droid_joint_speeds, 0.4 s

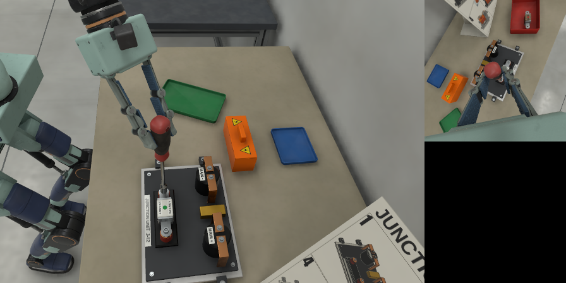R joints 10 2 -12 108 -17 40 31, 498 -251 245, 40 -37 -84, -69 -73 0, 32. Torso joints 296. Camera 555 -621 674, 7 63 -77, 100 0 9

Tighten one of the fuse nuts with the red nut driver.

[-0.03, 0.02, 0.01, -0.01, -0.09, 0.03, 0.18, 1.00, 0.000]
